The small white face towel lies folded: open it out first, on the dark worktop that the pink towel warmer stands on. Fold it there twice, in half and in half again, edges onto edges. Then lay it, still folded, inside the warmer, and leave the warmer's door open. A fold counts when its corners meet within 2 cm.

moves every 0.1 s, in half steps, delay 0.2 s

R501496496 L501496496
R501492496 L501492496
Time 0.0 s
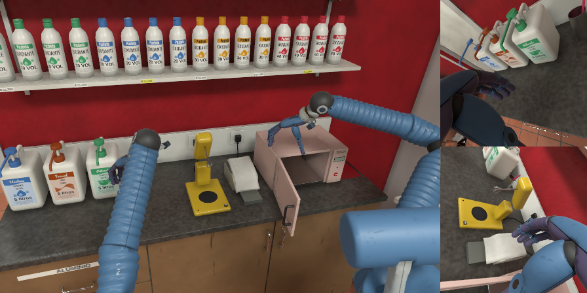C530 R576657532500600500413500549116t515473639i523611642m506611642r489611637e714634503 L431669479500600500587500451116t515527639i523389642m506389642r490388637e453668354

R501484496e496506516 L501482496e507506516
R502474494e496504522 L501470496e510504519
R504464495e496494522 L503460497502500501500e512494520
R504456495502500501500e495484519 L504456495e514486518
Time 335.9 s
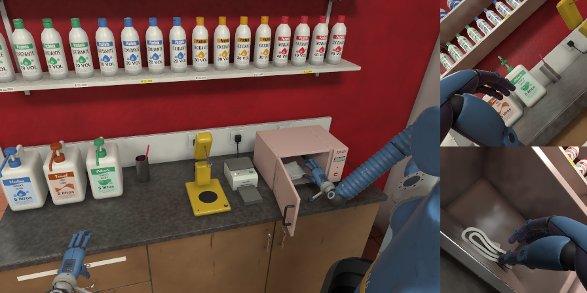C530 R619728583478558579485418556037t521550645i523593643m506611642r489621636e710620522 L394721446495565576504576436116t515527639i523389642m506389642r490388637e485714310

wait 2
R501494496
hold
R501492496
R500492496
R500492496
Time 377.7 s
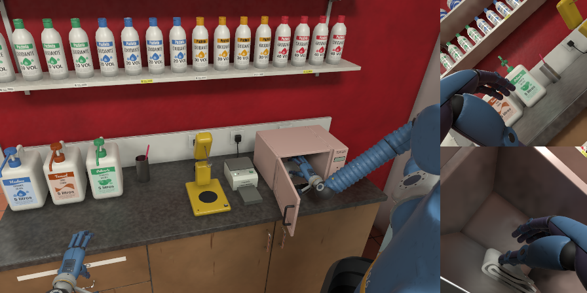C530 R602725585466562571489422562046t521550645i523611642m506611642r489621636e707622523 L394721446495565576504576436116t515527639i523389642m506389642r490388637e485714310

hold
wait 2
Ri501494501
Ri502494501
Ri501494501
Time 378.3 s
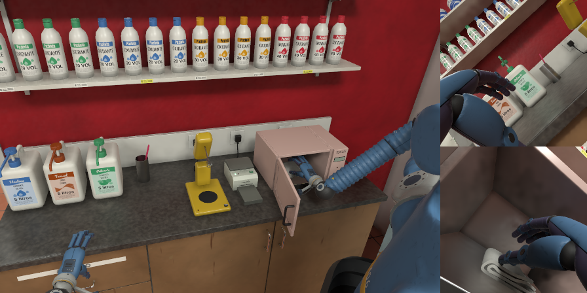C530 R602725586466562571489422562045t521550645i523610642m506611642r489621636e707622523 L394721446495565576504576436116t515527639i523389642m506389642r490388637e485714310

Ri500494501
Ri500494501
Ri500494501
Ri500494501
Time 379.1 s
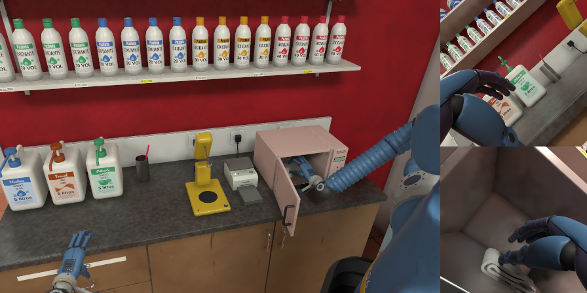C530 R602725586466561571489422562037t521550645i524593644m506611642r489621636e707622523 L394721446495565576504576436116t515527639i523389642m506389642r490388637e485714310

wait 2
R501492496i500499500
R504488495
R507484492i500499499
R511482489501500498500
R522484487504502491500i500499499
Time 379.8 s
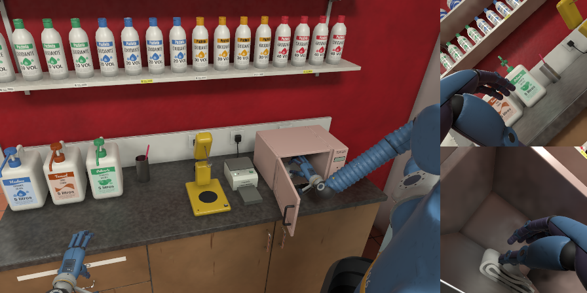C530 R603724585466562571489422562036t521550645i523591644m506611642r489621636e708621523 L394721446495565576504576436116t515527639i523389642m506389642r490388637e485714310

R536490484507506481500i500498500
R543498483508508475500i500497500
R543502483508508475500
R536510490508506475500i500499499
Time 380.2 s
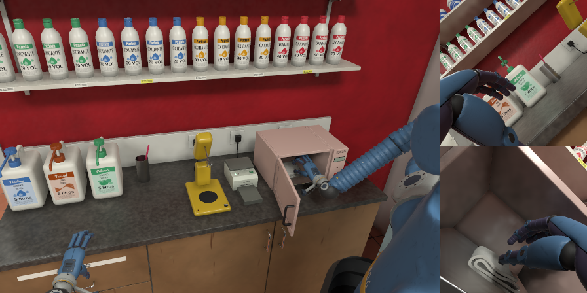C530 R610722583475562574483422560035t521550645i523589643m506611642r489621636e710618521 L394721446495565576504576436116t515527639i523389642m506389642r490388637e485714310

R527516498509504478500i500499499
R516522502506502479500
R513520505505500481500i500499500
R507512505
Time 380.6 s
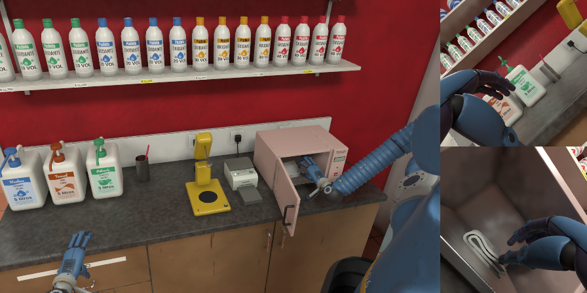C530 R616726582488561578471422556034t521550645i523587642m506611642r489621636e710619522 L394722446495565576504576436116t515527639i523389642m506389642r490388637e485714310

R502504505501500496500
R498498506
R498496506
R499496504
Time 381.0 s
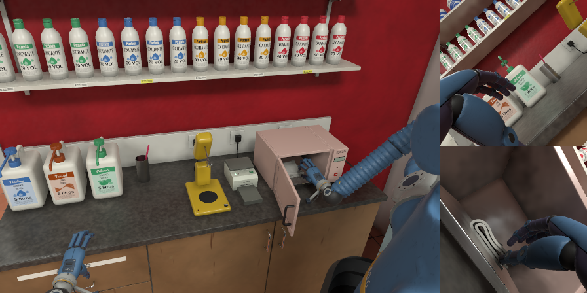C530 R617729584491560579467423555033t521550645i523586642m506611642r489621636e709620522 L394721446495565576504576436116t515527639i523389642m506389642r490388637e485714310

R499496502
R500496500
hold
hold
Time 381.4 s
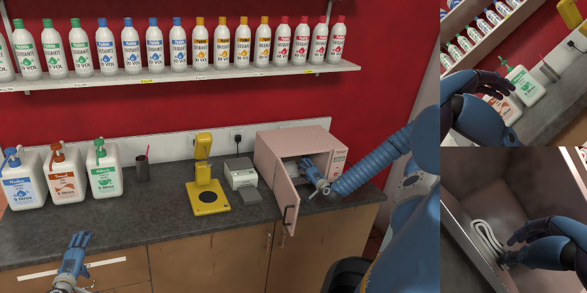C530 R617729585491560579467423555033t521550645i523586642m506611642r489621636e709620523 L394722446495565576504576436116t515527639i523389642m506389642r490388637e485714310

hold
R501494498
R500492500
R499492502
R500490500
R500488500
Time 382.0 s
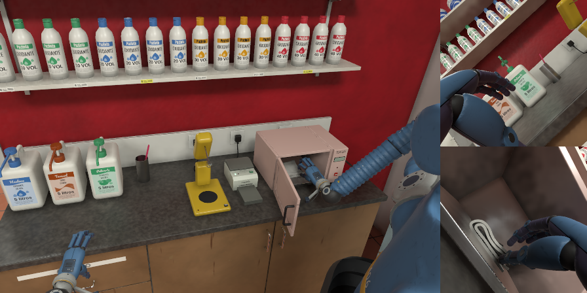C530 R617728586491560579467423555033t521550645i523586642m506611642r489621636e709620522 L394721446495565576504576436116t515527639i523389642m506389642r490388637e485714310

R498490499
R496492500
R496494500
R496494500
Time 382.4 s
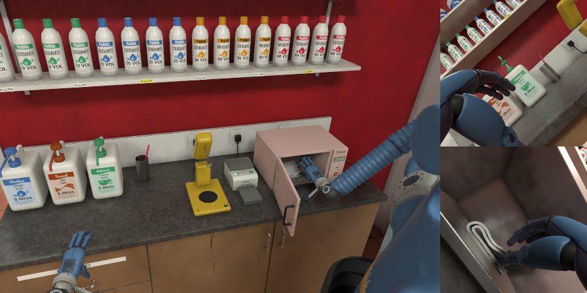C530 R616727586491560579467423555033t521550645i523586642m506611642r489621636e709620522 L394721446495565576504576436116t515527639i523389642m506389642r490388637e485714310

R496496499
R496496499
hold
hold
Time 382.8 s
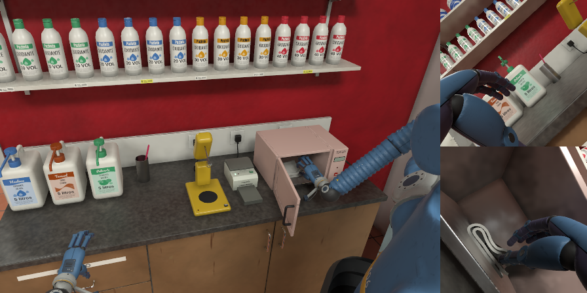C530 R615727587491560579467423555033t521550645i523586642m506611642r489621636e709620523 L394721446495565576504576436116t515527639i523389642m506389642r490388637e485714310

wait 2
R500496500
R499496502
R499496504
R499494504
R497494503
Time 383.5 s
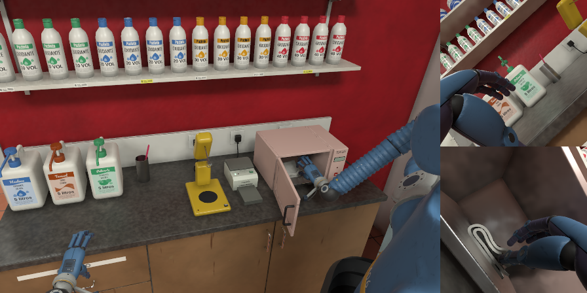C530 R615727587491560579467423555033t521550645i523586642m506611642r489621636e708620523 L394721446495565576504576436116t515527639i523389642m506389642r490388637e485714310

hold
R500496500
hold
hold
